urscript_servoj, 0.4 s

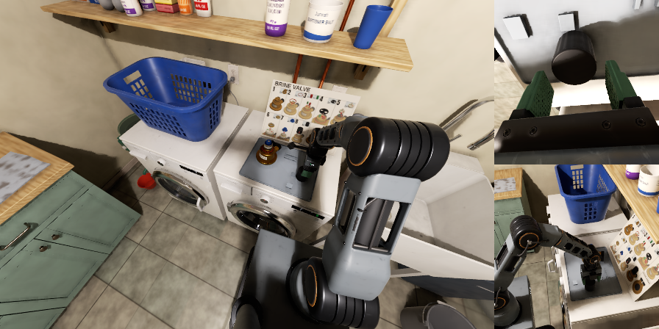R joints -8 31 107 0 43 -80, 499 66 83, 0 0 -100, 100 -3 0, 68. Torso joints 530. Base. Camera 9 190 698, 55 19 -81, 32 -95 0
servoj([-0.1481, 0.5342, 1.8672, 0.0013, 0.7433, -1.3960])
rq_move(71)
set_torso([0.530])
set_base([0.000, 0.000, 0.0000])

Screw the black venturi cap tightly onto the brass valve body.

servoj([-0.1551, 0.5441, 1.8725, 0.0021, 0.7276, -1.4413])
set_base([0.000, 0.000, 0.0001])
